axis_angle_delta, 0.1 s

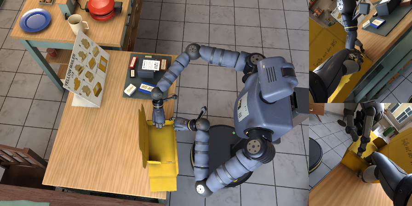R 531 19 886, 0 1 -100, -21 98 1, 5, tips 15 39 123, 20 60 125, 5 59 123, -12 62 121, -27 58 109. L 425 48 942, 10 -3 -99, -96 27 -11, 0, tips 32 -78 95, 29 -111 121, 5 -41 64, -10 -38 59, -22 -37 54. Base. Camera 472 551 2304, 8 -42 -90, -99 -13 -3

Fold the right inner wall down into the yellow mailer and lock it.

right position: -0.1 0.1 -0.1; rotation: 0.64 -0.39 0.67 0.1; gripper: 0.0; thumb: 0.0 0.5 -0.2; index: 0.0 -0.5 -0.1; middle: -0.1 -0.2 0.0; ring: 0.0 -0.1 0.0; little: 0.0 0.0 0.0
left position: 0.0 0.1 -0.6; rotation: 0.52 0.85 0.04 0.1; thumb: 0.0 0.0 0.0; index: 0.0 0.1 0.0; middle: 0.0 0.0 0.0; ring: 0.0 0.0 0.1; little: 0.1 0.0 0.0
base: 0.0 0.0 0.0
